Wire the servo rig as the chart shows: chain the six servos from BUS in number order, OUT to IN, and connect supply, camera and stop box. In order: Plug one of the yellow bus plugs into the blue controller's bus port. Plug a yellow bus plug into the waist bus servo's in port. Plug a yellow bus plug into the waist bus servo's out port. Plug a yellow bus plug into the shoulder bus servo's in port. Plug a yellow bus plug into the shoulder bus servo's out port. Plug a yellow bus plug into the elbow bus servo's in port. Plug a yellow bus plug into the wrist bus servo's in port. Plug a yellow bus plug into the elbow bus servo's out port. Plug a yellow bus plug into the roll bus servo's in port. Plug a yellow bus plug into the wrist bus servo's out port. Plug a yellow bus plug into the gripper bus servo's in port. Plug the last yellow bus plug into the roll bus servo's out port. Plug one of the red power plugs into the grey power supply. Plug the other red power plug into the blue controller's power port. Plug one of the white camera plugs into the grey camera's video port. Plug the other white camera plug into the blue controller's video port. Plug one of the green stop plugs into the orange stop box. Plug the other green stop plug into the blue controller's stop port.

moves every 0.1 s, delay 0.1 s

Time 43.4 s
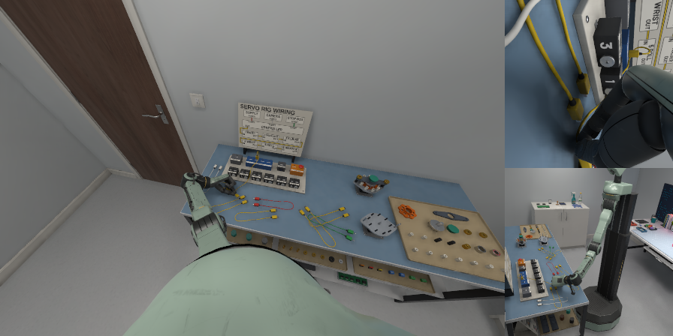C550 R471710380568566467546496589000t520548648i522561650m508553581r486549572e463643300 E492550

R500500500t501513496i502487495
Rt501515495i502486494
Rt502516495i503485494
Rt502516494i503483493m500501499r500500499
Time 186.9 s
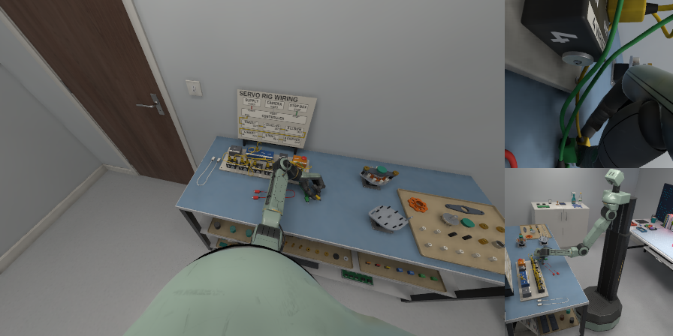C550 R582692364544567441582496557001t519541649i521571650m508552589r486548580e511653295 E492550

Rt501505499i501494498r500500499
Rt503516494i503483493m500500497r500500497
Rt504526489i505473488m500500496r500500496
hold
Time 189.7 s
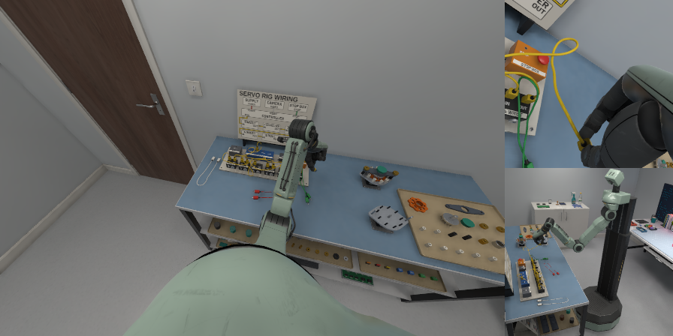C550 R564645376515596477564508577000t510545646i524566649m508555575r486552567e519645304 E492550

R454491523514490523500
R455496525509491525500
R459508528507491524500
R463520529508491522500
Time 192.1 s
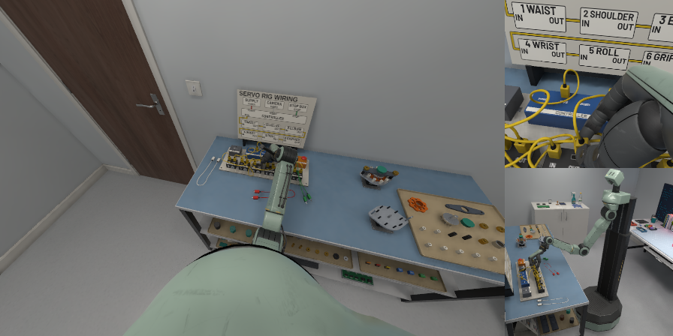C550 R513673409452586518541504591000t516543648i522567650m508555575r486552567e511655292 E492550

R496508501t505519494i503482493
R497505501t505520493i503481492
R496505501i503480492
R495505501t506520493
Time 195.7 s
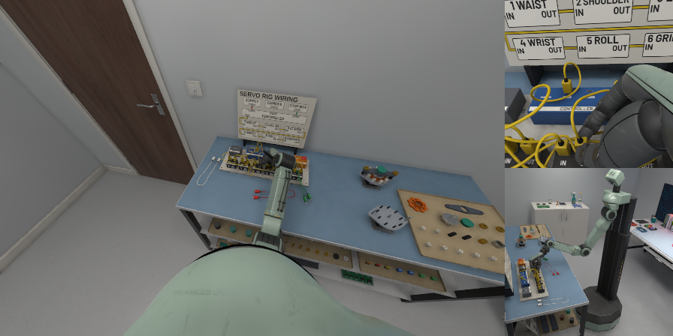C550 R511677411443579521544508589000t517543648i523566650m508554576r486552567e511656291 E492550

hold
R500516500
hold
hold
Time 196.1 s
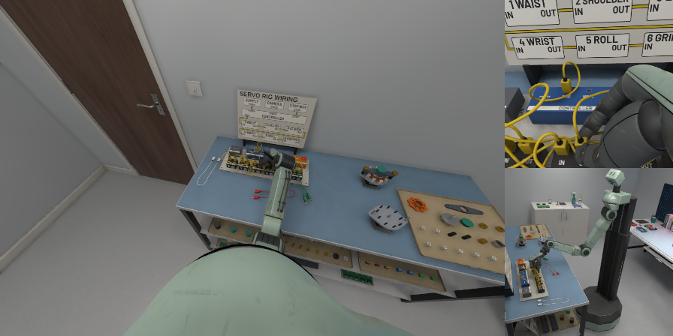C550 R511678411443580521545508589000t517543648i523566650m508554576r486552567e511656291 E492550

R500516500
R501516500
R502515500
hold
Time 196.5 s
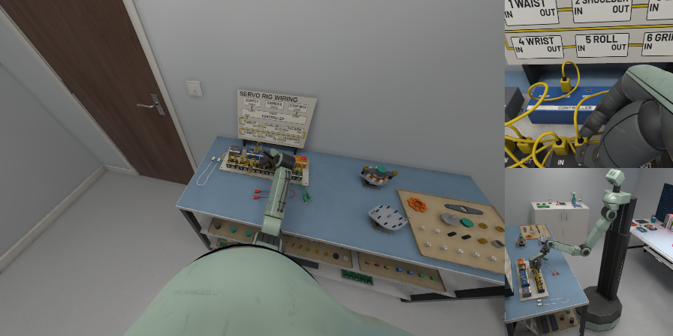C550 R512678411444580521544508589000t517543648i523566650m508554576r486552567e511656291 E492550

R502514500
hold
hold
R502515500
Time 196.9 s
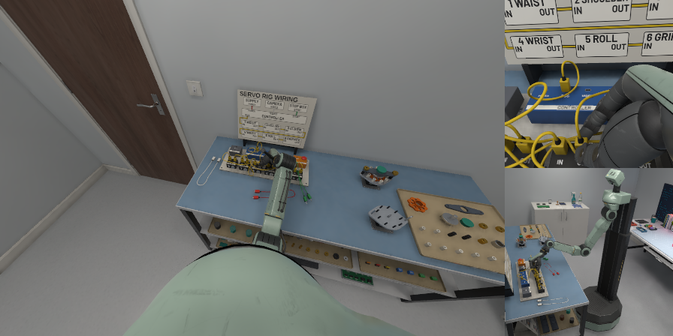C550 R512678411443580521544508589000t517543648i523566650m508554576r486552567e511656291 E492550

R503516500
hold
hold
R501508500499500501500t506533486r500500501
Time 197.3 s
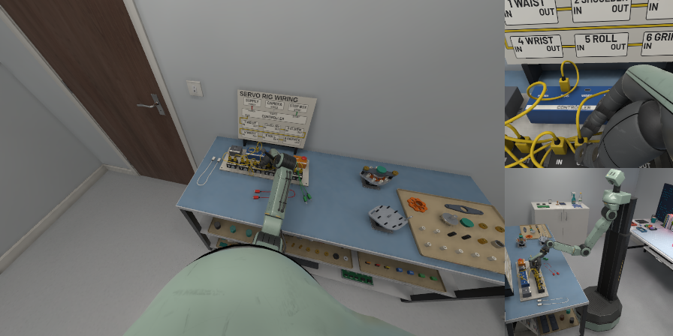C550 R512678411443580521544508589000t517542648i523566650m508554576r486552567e512656291 E492550

R500501500500500500500t505525491i503478490m500500503r500499502
R501500501t503509497i500494497m500500507r500499504
R503499500t503498500i499506500m500499511r501496509
R505496499t503497500i499507500m500499510r500497510
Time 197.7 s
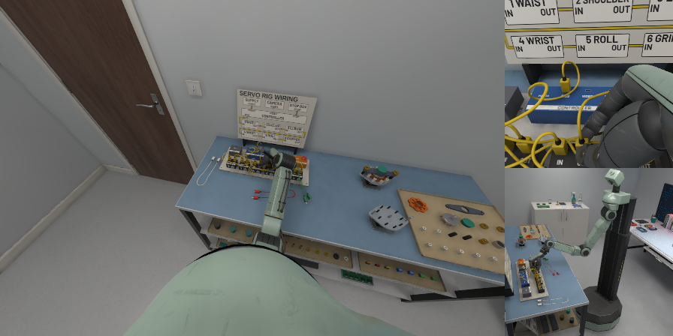C550 R512678410444580521544508589000t516542648i522566650m508553578r486551568e511656289 E492550

R508492498t504497500i499507500m500500508r500498511
R513482497t502497500m500501505r500501509
R514470494500499498500t501499500i500501500m499501505
R503464489498496486500t499500500m500500501
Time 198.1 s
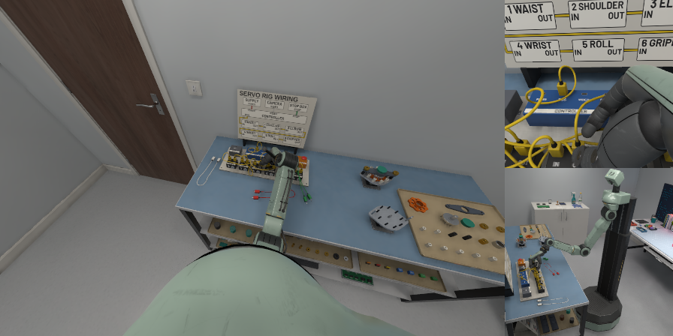C550 R514674409444580521544508589005t520539648i521574650m508553590r487548581e512656290 E492550

R488466484495493474500m500500499r500500498
R476478473493491468500r500500496
R470493462492490466500
R469501457492490465500
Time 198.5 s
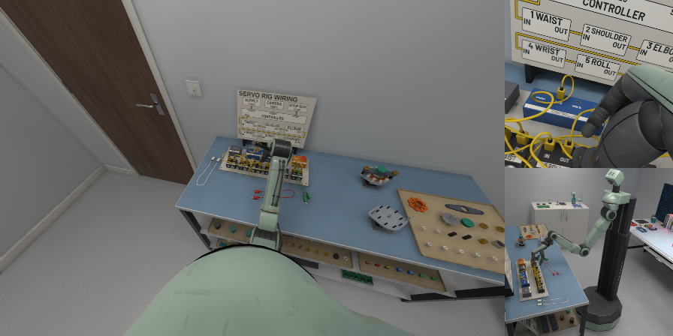C550 R512661400471595512537499593005t519539648i521574650m508553590r487549582e507655293 E492550

R471503457493490466500
R473506458493490467500
R475511458492491468500
R476516456492492469500
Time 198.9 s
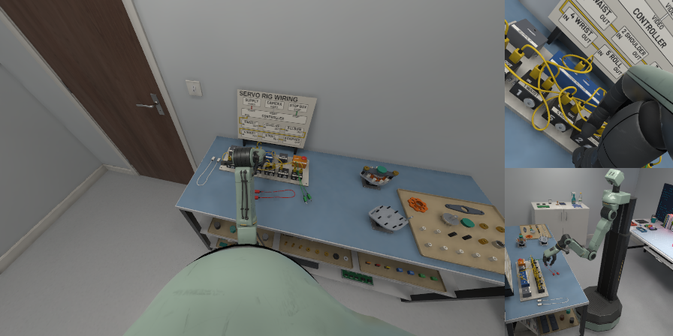C550 R502663381521598503521493597005t519539648i521574650m508553590r487549580e494661282 E492550

R480520457493492471500
R489524467495494477500
R497524479496496485500
R500515491497498493500
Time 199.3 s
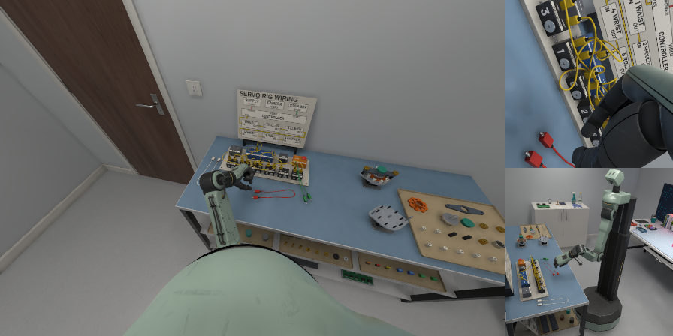C550 R496669365556583499509495599005t519539648i521574650m508553590r487549580e489666265 E492550

R500505498499499498500
hold
hold
R505512500t500497500i499503500
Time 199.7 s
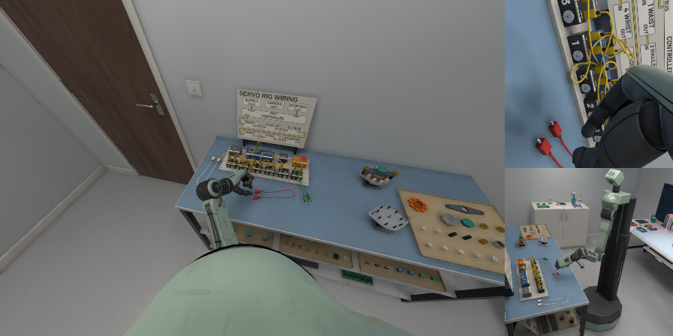C550 R496674361565576499506497600005t519539648i521574650m508553590r487549580e490667261 E492550

R511525500500499500500
R512532500500498500500
R511532500500498501500
R508527500
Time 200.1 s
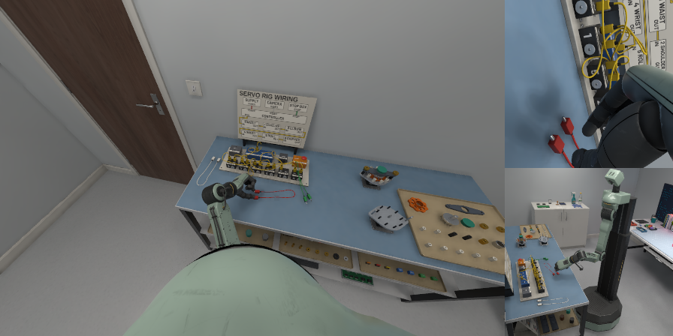C550 R499683362564576499505497600009t519536648i521576650m508553590r487549580e492668256 E492550

R504520500
R501511500
hold
hold
